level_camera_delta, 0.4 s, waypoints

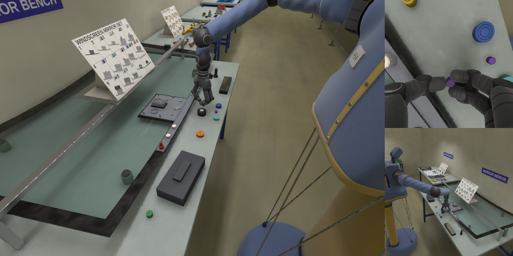R 55 659 1044, -1 100 0, 69 0 -72, 3, tips 0 -15 158, 15 11 160, -15 10 160. Base. Camera 701, 0 63 78, 100 0 0

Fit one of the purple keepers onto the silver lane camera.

R341460481500500500497t500501500i500498499m500498499 B500500500
